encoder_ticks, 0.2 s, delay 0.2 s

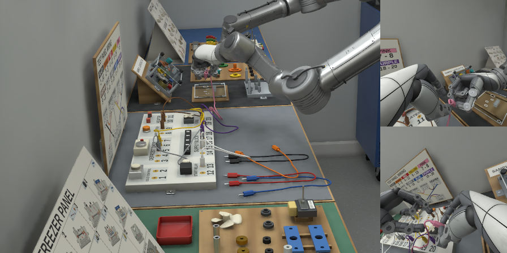R joints 39 69 -50 87 146 -27 -3, 678 -298 139, -1 90 -44, 100 2 0, 0, tips 17 36 122, 20 57 124, 7 48 69, -11 47 61. L joints 55 6 -60 81 14 -39 75, 672 -265 176, 8 -63 -77, -88 33 -35, 11, tips 15 -31 134, 16 -70 136, 7 -47 80, -11 -44 71. Torso joints 804. Base. Camera 664 1831 734, 3 -94 -34, -100 -2 -5
2497,2828,1475,3040,3707,1740,2015,0,17,36,122,20,57,124,7,48,69,-11,47,61,2670,2121,1362,2972,2211,1605,2902,11,15,-31,134,16,-70,136,7,-47,80,-11,-44,71,804,0,0,2048

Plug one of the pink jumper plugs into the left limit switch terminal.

2497,2828,1474,3041,3706,1742,2015,0,20,58,113,23,38,112,7,49,68,-11,47,60,2671,2081,1346,2917,2160,1603,2924,10,15,-32,134,16,-70,135,7,-47,81,-11,-44,71,804,0,0,2048
